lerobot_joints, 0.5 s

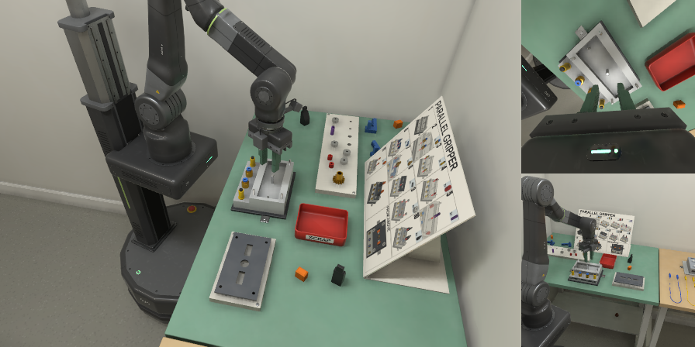R joints -1 22 99 0 58 109, 461 -62 123, 0 -1 -100, 95 -31 0, 33. Torso joints 430. Base. Camera 773 -735 774, -33 65 -68, 89 45 -1
{"j1.pos": -0.6, "j2.pos": 22.4, "j3.pos": 99.1, "j4.pos": -0.4, "j5.pos": 58.3, "j6.pos": 109.0, "grip.pos": 30, "t1.pos": 430.0, "forward.pos": 0.0, "left.pos": 0.0, "turn_left.pos": 0.0}

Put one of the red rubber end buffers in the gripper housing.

{"j1.pos": -14.1, "j2.pos": 34.2, "j3.pos": 87.3, "j4.pos": 0.1, "j5.pos": 58.5, "j6.pos": 100.1, "grip.pos": 30, "t1.pos": 430.0, "forward.pos": 0.0, "left.pos": 0.0, "turn_left.pos": 0.0}
